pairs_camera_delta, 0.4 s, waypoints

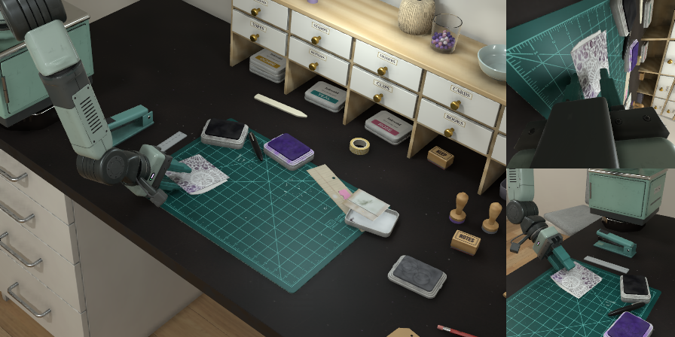R -155 16 1771, 58 11 80, 46 -86 -21, 30. Camera 1180, 4 -77 -64

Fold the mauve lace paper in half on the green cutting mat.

position x=-5 y=+0 z=-5 rotation rx=-1.7 ry=-1.3 rz=+1.4 grip=+8
